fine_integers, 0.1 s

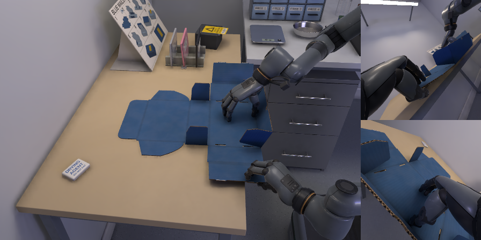R 540 -18 18, 1 1 -100, 95 32 2, 73, tips 17 0 123, 28 91 125, 6 90 124, -17 92 121. L 491 260 28, 58 -49 -65, -50 41 -76, 19, tips 17 -21 123, 24 -56 125, 6 -57 125, -13 -57 121. Base. Camera 588 865 699, 14 -76 -63, -99 -16 -3
54009,-1798,1808,18362,25463,303,7349,1745,32,12335,2758,9084,12508,560,8978,12385,-1660,9173,12126,49069,25996,2830,-11001,23253,-10725,1949,1686,-2094,12344,2432,-5649,12519,560,-5736,12477,-1350,-5742,12125,0,0,0

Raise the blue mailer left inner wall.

54013,-2235,424,18419,25463,158,7062,1649,365,12376,2743,9024,12505,560,9071,12497,-1666,9134,12129,49182,25852,3700,-10776,23590,-10623,1463,1692,-2123,12339,2432,-5149,12419,560,-5236,12477,-1250,-5142,12125,-5,0,-1
